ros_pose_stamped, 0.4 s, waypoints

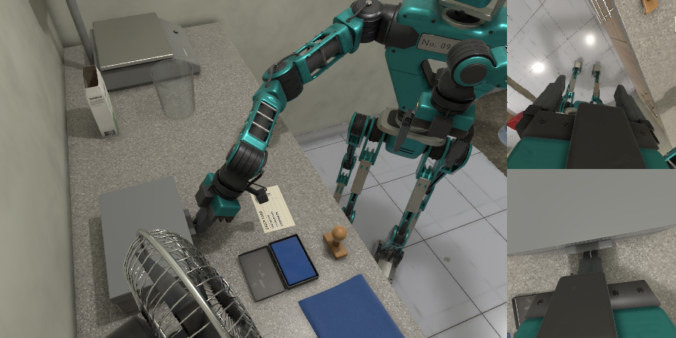R 685 -402 943, 36 -38 -85, -71 -70 1, 3. L 410 -3 1095, 0 0 -100, 0 -100 0, 94. Camera 1036 -115 1626, -61 -27 -75, -41 91 1
right_pose: {position: {x: 0.6853, y: -0.4016, z: 0.9435}, orientation: {x: 0.888, y: -0.369, z: 0.251, w: 0.111}}
right_gripper: {position: 0.0026}
left_pose: {position: {x: 0.4101, y: -0.0034, z: 1.0950}, orientation: {x: -1.000, y: 0.000, z: 0.000, w: 0.000}}
left_gripper: {position: 0.0940}

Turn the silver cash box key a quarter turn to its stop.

right_pose: {position: {x: 0.6833, y: -0.3993, z: 0.9479}, orientation: {x: 0.890, y: -0.364, z: 0.251, w: 0.114}}
right_gripper: {position: 0.0426}
left_pose: {position: {x: 0.4097, y: -0.0032, z: 1.0951}, orientation: {x: -1.000, y: 0.000, z: -0.001, w: 0.000}}
